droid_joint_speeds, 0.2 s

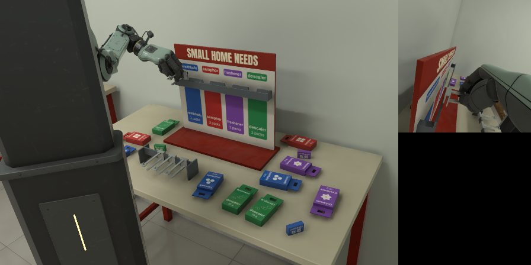R joints 16 24 74 -60 -115 118, 491 -328 1052, -9 -45 -89, -81 -48 33, 0, tips 21 53 146, 31 63 149, 8 60 147, -14 51 67. Torso joints 843. Base. Camera -857 -204 1522, 87 -12 -47, -18 -98 -9

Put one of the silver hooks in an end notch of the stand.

[0.00, 0.04, -0.10, -0.03, 0.00, 0.04, 1.00, 0.000, 0.000, 0.000, 0.000, 0.000, 0.000, 0.000, 0.000, 0.000, 0.000, 0.000, 0.000, 0.000, 0.000, 0.000, 0.00]
